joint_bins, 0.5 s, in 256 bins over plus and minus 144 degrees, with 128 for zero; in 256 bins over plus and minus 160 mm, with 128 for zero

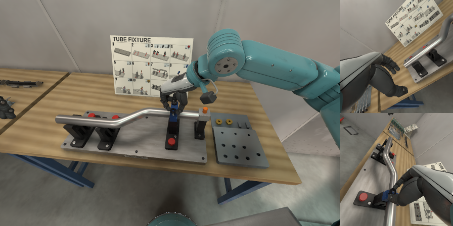R joints 90 42 -71 122 76 -71 25, 441 -72 1030, 0 -1 -100, 58 81 -1, 9, tips 15 29 124, 15 62 125, 7 45 65. L joints 118 93 -85 131 88 -77 30, 399 361 1097, 0 0 -100, -98 17 0, 50, tips 15 -14 125, 24 -80 126, 7 -79 125. Torso joints 285. Base. Camera 154 -13 1338, 66 -11 -75, -17 -99 0

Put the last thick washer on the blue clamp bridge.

127 128 127 128 126 128 128 0 128 128 128 128 128 128 128 128 128 128 128 128 128 128 128 128 134 128 128 128 128 128 128 128 128 128 128 128 128 128
